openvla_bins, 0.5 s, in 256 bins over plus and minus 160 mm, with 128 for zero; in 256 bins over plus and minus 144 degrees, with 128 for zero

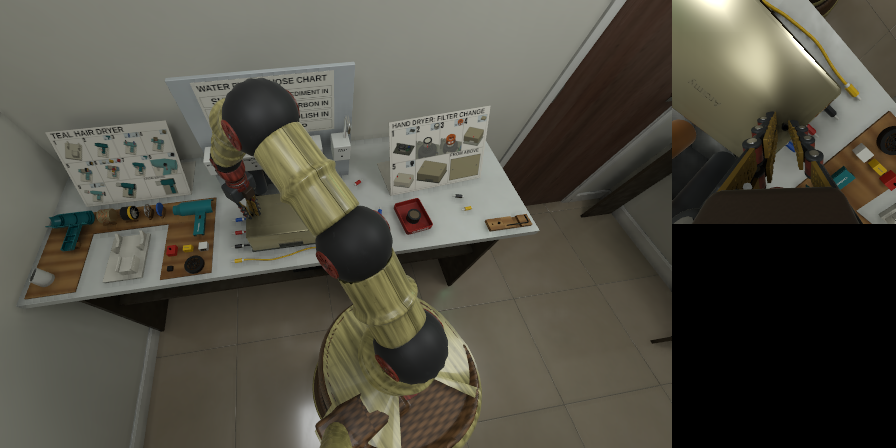R -302 -41 1028, 0 51 86, -58 70 -42, 19. Head -32 59. Camera 993, 0 -51 -86

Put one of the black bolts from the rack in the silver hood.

128 129 128 128 115 106 37 128 128
